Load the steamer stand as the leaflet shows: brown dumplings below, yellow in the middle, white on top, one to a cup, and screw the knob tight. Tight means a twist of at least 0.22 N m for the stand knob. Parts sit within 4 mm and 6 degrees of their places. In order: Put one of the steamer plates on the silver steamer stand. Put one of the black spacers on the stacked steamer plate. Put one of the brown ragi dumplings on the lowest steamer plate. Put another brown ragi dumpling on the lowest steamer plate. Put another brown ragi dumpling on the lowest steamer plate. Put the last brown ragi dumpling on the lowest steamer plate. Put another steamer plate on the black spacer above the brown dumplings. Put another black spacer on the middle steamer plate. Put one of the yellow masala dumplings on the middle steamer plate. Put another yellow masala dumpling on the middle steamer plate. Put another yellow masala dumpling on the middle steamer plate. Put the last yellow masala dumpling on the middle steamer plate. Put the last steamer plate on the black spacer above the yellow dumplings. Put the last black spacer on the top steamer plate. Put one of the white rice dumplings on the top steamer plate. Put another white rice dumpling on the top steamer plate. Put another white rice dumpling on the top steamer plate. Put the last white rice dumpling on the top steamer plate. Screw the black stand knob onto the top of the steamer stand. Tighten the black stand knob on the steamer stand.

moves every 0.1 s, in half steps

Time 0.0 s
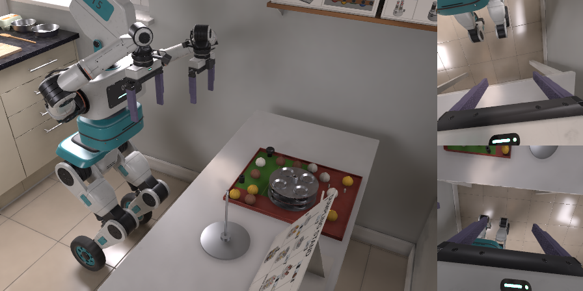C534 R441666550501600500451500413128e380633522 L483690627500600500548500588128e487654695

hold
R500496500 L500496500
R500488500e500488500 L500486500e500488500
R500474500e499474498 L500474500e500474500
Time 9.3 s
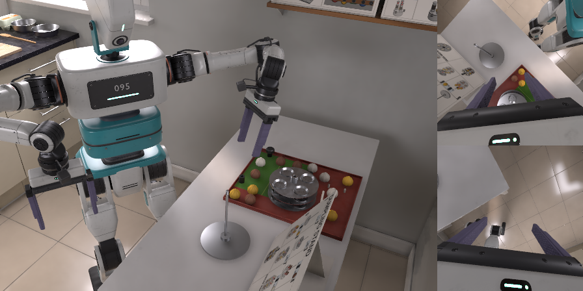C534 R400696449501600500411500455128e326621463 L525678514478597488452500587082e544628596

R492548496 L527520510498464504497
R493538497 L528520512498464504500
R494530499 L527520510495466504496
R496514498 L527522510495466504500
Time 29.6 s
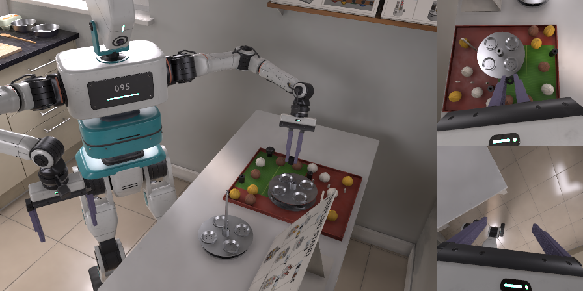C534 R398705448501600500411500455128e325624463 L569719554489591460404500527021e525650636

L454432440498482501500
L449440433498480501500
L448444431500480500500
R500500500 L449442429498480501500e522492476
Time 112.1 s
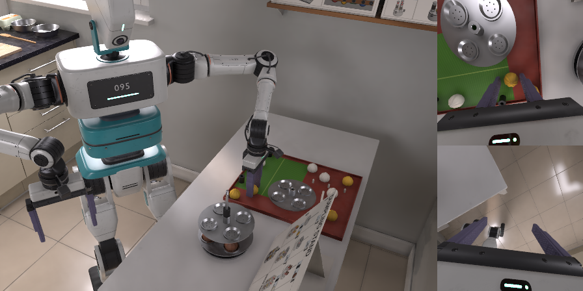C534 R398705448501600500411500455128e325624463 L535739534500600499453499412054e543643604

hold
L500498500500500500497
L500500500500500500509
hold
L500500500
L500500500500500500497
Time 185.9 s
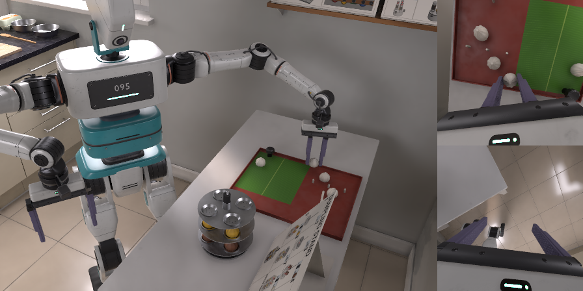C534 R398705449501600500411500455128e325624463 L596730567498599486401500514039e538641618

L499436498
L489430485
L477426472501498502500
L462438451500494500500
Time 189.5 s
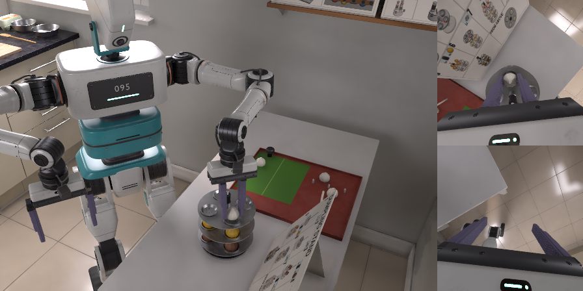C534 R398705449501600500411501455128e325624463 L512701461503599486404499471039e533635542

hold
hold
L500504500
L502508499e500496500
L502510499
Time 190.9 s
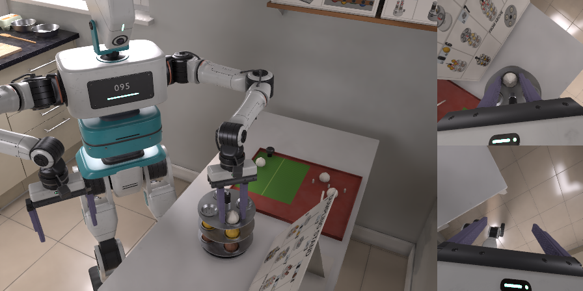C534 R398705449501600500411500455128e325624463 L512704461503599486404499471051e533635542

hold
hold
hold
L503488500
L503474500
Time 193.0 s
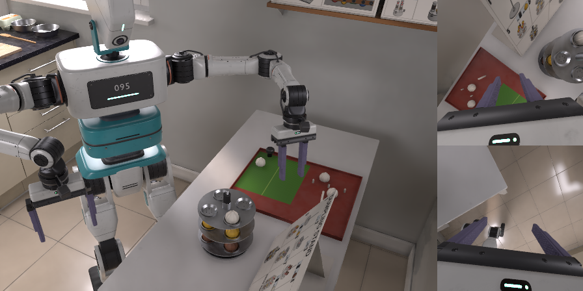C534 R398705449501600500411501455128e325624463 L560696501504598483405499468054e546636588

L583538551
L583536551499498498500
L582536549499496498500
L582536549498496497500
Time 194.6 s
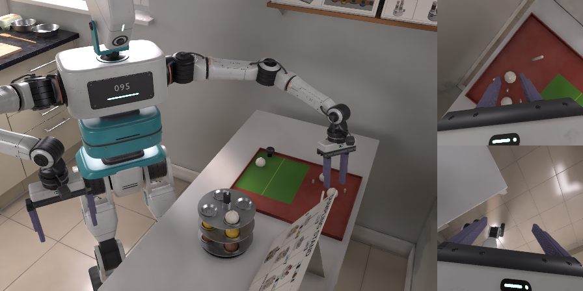C534 R398705449501600500411500455128e325624463 L607727530507598480407500463054e545645591

L502508499
L503518498
L503526498
L503532500
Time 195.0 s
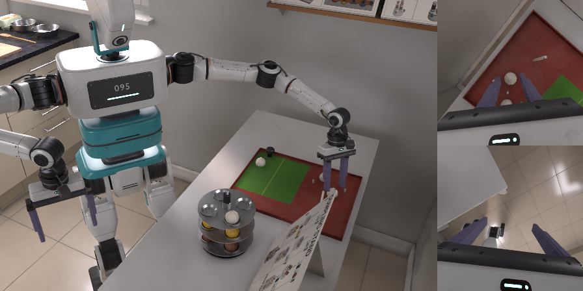C534 R398705448501600500411500455128e325624463 L607732530507598480407499463054e545647590

L501530502e502504486
L500528500
L501522502
L501520502
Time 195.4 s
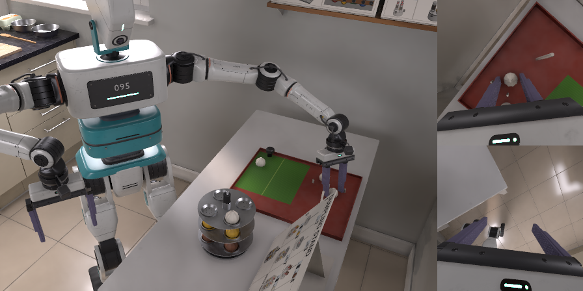C534 R398705449501600500411500455128e325624463 L608738530507598480407500463054e545648587

L500510500
hold
hold
L500500500500500500497
L500500500500500500496
L500500500500500500509
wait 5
L500500500500500500497
hold
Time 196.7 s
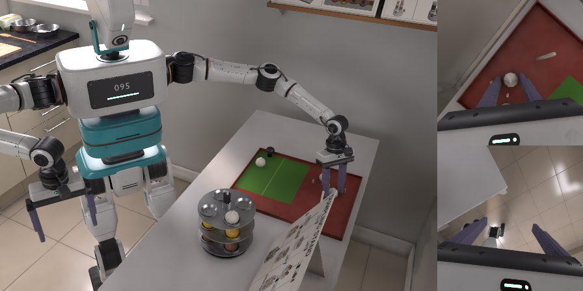C534 R398705449501600500411500455128e325624463 L608738530507598480407500463053e545649587

hold
L500500500500500500509
L500500500500500500497
hold
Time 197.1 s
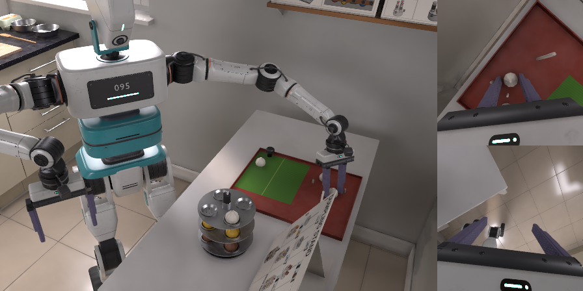C534 R398705449501600500411500455128e325624463 L608738530507598480407500463050e545649587

hold
hold
hold
L500500500500500500497
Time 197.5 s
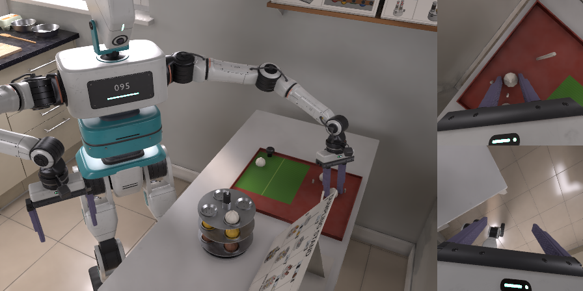C534 R398705449501600500411500455128e325624463 L608738530507598480407500463044e545649587

hold
L500500500500500500497
hold
L500500500500500500497
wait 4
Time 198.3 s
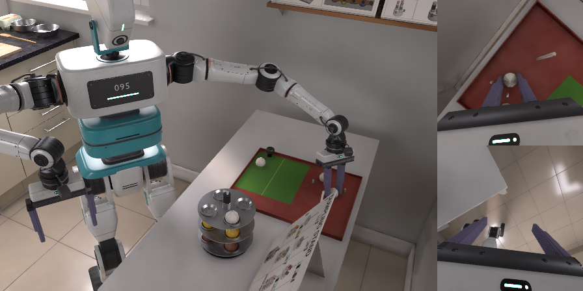C534 R398705449501600500411500455128e325624463 L608738530507598480407500463039e545649587

L500488500
L502474499
L503456500
L501444502
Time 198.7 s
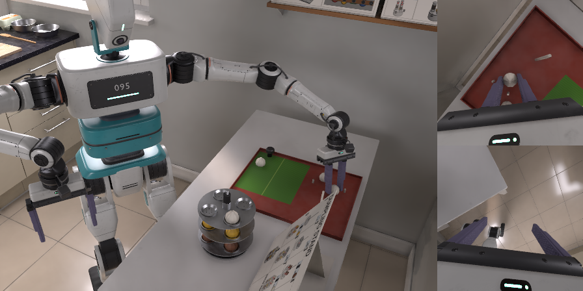C534 R398705448501600500411500455128e325624463 L608733530508598480407500463039e545647589

L497436500
L496434498
L493432497
L484430494
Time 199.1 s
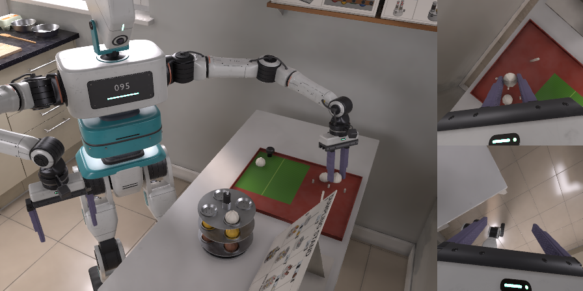C534 R398705449501600500411500455128e325624463 L607718530508598480407500463039e545642593

L458436486501502502500
L431448476
L412458470500502500500
L402466467
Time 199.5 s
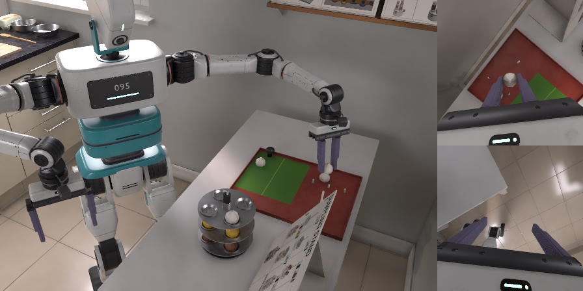C534 R398705448501600500411500455128e325624463 L593706525508598480407500464039e544639600

L401468468501502502500
L402468467500504503500
L401470465500504503500
L404472466
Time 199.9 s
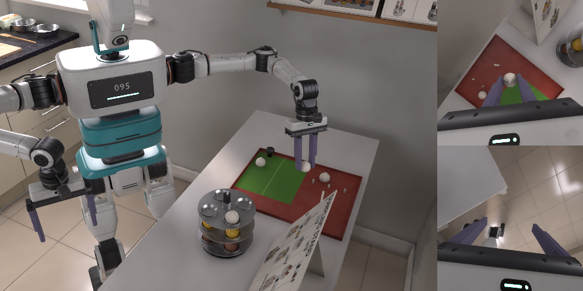C534 R398705449501600500411500455128e325624463 L575700519508598480406500465039e543639603

L404474466501502502500
Re498500501 L404474466500504503500e505488479
L404472466500504503500
L405470465
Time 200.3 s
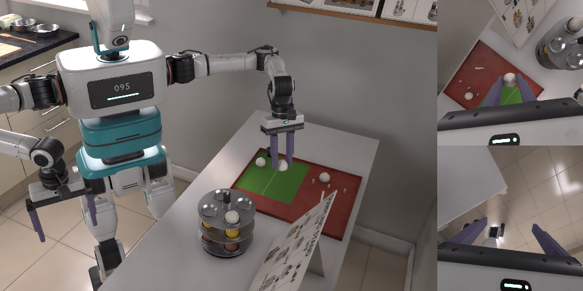C534 R398705449501600500411500455128e325624463 L551693511507598480406500467039e544637599

L404472463501502502500
L403476461501504502500
L405480457
L406488455e500480428
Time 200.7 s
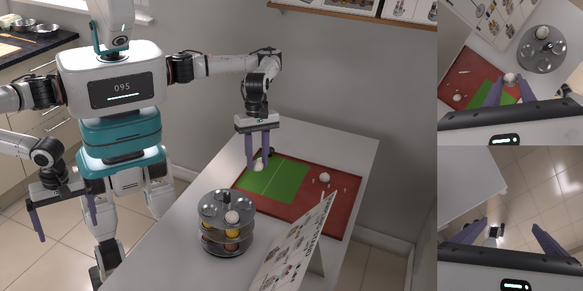C534 R398705449501600500411500455128e325624463 L532688503507598480405500469039e545634587

L406496452500502503500
L410504451498504501500
L420520457
L433534462
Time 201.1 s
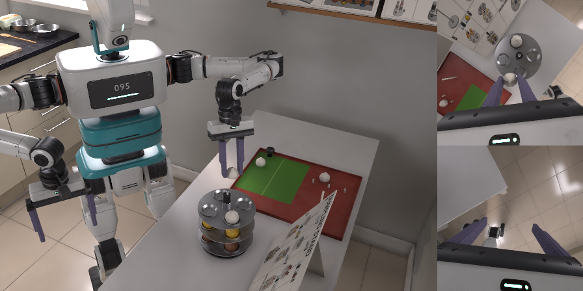C534 R398705448501600500411500455128e325624463 L510689492506598480404500470039e544631570

L458544476
L483546490e497510485
L495538496
L499526498
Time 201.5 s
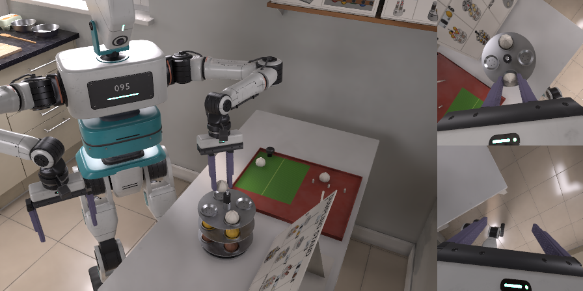C534 R398705449501600500411500455128e325624463 L505698488506598480404500470039e543633564

L500514500500502500500
hold
hold
L500504497
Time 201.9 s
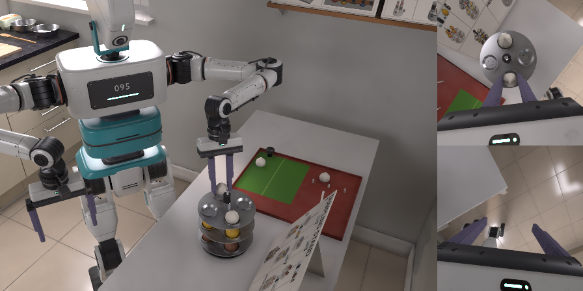C534 R398705449501600500411500455128e325624463 L504700488506598480404500471039e543634564

L499508496
L500510497
L502512499
L502510499
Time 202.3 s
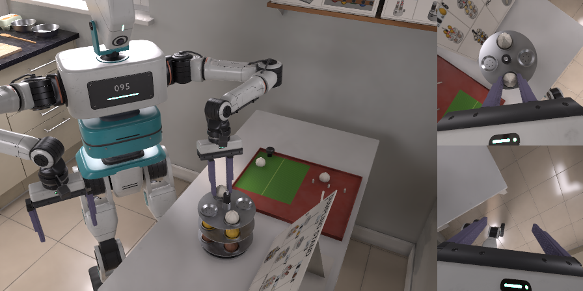C534 R398705449501600500411500455128e325624463 L505702487506598480404500471039e543635563

L500508500
L500504500
hold
hold
L500500500500500500512
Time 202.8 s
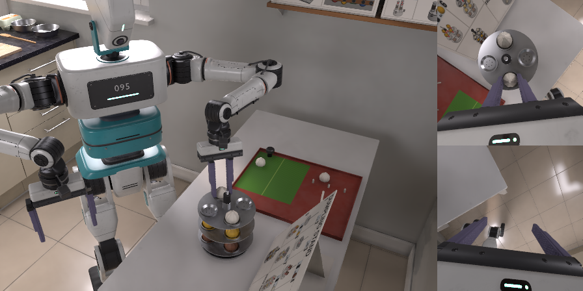C534 R398705449501600500411500455128e325624463 L505703487506598480404500471039e543636563

hold
hold
hold
hold
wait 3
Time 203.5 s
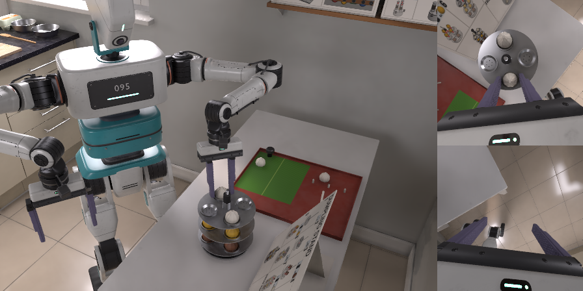C534 R398705449501600500411500455128e325624463 L505703487506598480404500471051e543636563

L500488500
L500474500
L500458500
L504450502500498500500
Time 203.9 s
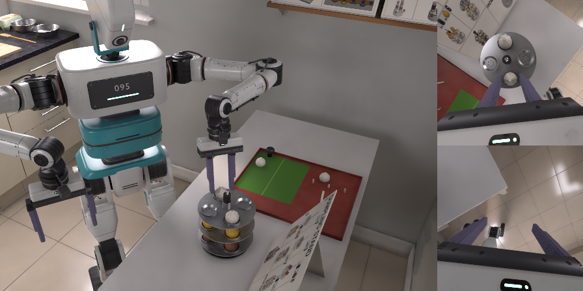C534 R398705449501600500411500455128e325624463 L505698487506598480404500471051e543634563

L516450518501496502500
L532458541501492502500
L553472563503488500500
L567486575503484500500
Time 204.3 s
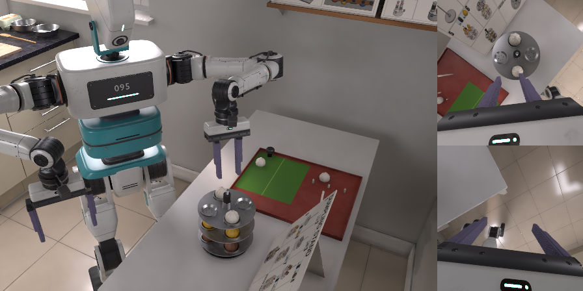C534 R398705449501600500411501455128e325624463 L512689496506598481406499466051e545632573

L576498571503484500500
L582508566503484500500
L587520556503486500500
L587528548503486500500
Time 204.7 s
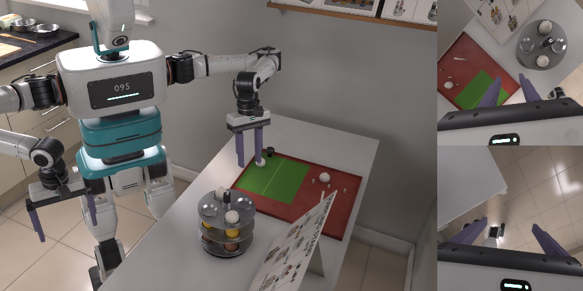C534 R398705449501600500411501455128e325624463 L529690510507598483411499455051e545635593

L586530547503486500500
L587528548502486499500
L587530548502486499500
L587530548502488499500
